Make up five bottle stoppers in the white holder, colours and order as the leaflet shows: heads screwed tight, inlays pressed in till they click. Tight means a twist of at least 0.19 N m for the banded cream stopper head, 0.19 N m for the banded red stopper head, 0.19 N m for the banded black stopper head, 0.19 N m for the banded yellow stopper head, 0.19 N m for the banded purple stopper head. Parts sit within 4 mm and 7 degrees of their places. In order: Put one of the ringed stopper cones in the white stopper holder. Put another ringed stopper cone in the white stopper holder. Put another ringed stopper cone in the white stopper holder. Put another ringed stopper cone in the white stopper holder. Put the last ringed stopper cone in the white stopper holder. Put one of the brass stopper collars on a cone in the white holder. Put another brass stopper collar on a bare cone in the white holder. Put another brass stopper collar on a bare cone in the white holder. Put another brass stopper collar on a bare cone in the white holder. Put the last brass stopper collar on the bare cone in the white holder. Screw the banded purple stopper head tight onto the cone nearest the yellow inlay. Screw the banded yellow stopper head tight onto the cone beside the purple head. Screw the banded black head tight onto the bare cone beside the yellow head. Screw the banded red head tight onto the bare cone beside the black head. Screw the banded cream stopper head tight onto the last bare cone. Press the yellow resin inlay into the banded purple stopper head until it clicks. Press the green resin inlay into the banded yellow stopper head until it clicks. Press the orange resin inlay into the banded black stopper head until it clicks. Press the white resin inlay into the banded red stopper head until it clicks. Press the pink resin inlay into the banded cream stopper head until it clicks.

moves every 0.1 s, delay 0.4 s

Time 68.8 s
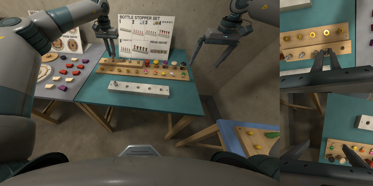C554 R587583360499600500401499512128e643528296 L451595402500600501401499513022e399535334

L532500431
L532499432
L532499432
L531499432e504494501
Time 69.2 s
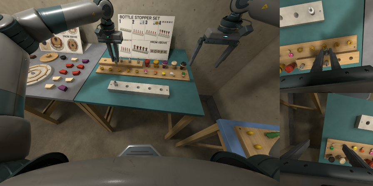C554 R587583360499600500401499513128e643528297 L461594382500600501401499513022e392533331

L531500433e508494503
L529502438e510494504
L522507452
L514512468
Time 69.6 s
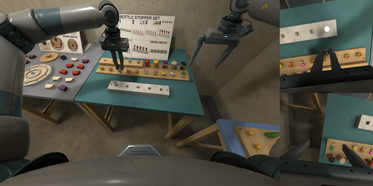C554 R587583360499600500401499512128e643528297 L470594362500600501401499513022e391531330

L507511483
hold
hold
R499498499
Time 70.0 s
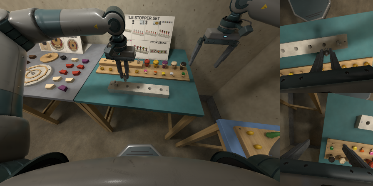C554 R587583360499600500401499512128e643528297 L477595347500600501401499513022e394530331

hold
hold
L499506499
L499513499
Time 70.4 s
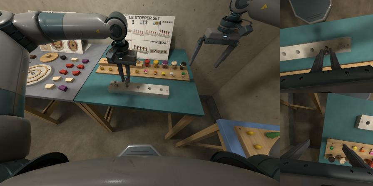C554 R587583360499600500401499512128e643528297 L479598344500600500401500513022e395531332

L499520499
L499522499
L499520499
L499516499
L499510499
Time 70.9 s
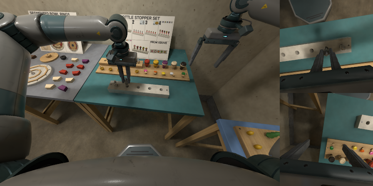C554 R587583360499600500401499512128e643528297 L479601344500600500401500513022e395533332

L499505499501500500519
L499502499
hold
hold
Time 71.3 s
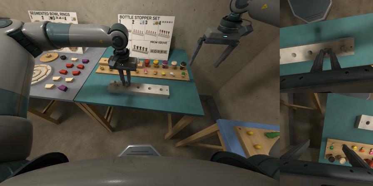C554 R587583360499600500401499512128e643528297 L479607344500600500401500513022e395537333

hold
hold
L499492499
L499483499
L499472500
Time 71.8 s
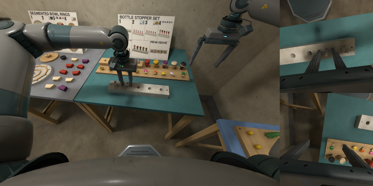C554 R587583360499600500401499512128e643528297 L479607344500600501401500513041e395537333

L498464504e501479497
L495460517e500478496
L491460533e500479496
L487469549
L484481561
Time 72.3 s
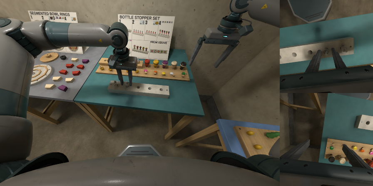C554 R587583360499600500401499513128e643528297 L479604344500600501401500513041e395535332

L482491568500500500500
L481497571
L480499572
L480500572
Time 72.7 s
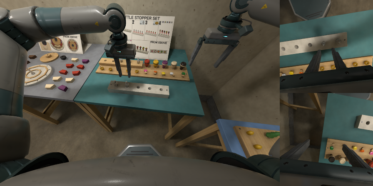C554 R587583360499600501401499513128e643528297 L476592355500600500401500513041e395529331

L480500572501500500500
L480501572
L481503570
L483506564
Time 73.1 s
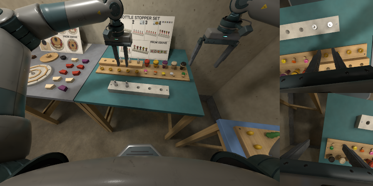C554 R587583360499600500401499512128e643528297 L472590374500600499401500513041e397530333

L487513546
L492518526
L496516511
L498510504
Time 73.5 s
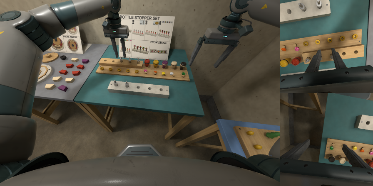C554 R587583360499600501401499513128e643528297 L466591398501600498401501513041e409533337

hold
hold
hold
hold
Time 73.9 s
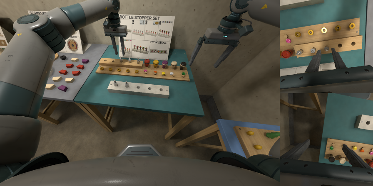C554 R587583360499600500401499512128e643528296 L463595407500600499401501513041e413535338

L499509498
L499519497
L499527497e499512501
L499529498e500515502
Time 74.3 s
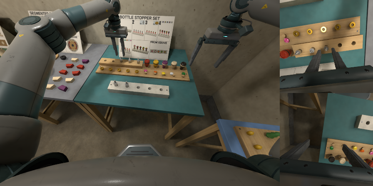C554 R587583360499600500401499512128e643528297 L463596408500600500401500513041e413536339

L499524498e501513502
L500518498e501511501
hold
hold
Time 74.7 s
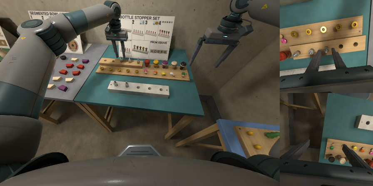C554 R587583360499600500401499512128e643528297 L463603408500600500401500513041e412539339

L499501499
L499500499500500500460
hold
L499499499
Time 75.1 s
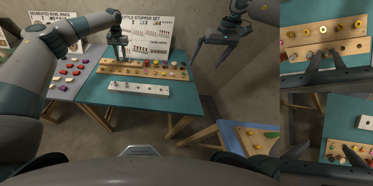C554 R587583360499600500401499512128e643528297 L463608407500600500401500513041e412541339

hold
hold
hold
L499494499
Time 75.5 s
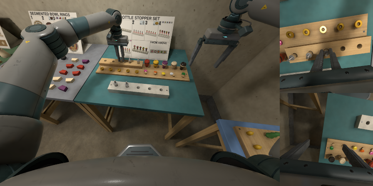C554 R587583360499600500401499513128e643528297 L463608407500600500401500513022e412541339

L499488499
L499481499
L500474497
L504469490
L509466480
L517473464
L523483449
